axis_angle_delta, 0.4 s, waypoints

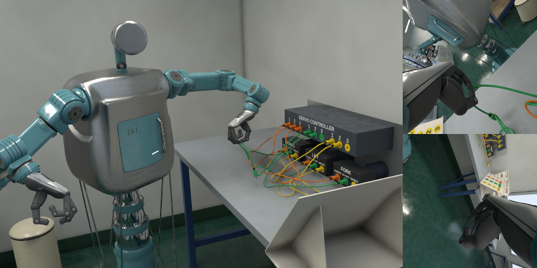R 371 -498 187, 38 -34 -86, 50 86 -12, 12, tips 17 28 107, 18 66 108, 6 44 74. L 344 325 171, 18 -9 -98, 46 89 0, 0, tips 18 -37 106, 20 -51 108, 7 -45 63. Base. Camera 1282 -916 653, -65 71 -26, 75 66 -7

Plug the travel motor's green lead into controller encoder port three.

right position: 0.0 0.0 0.0; gripper: 1.2; thumb: 0.0 -0.1 0.0; index: 0.0 0.0 0.0; middle: 0.0 0.0 0.0
left position: -0.4 -1.0 -0.7; rotation: -0.20 0.13 -0.97 2.1; thumb: 0.1 -1.1 -0.6; index: 0.1 1.0 -0.6; middle: 0.0 0.0 0.0
base: 0.0 0.0 0.0
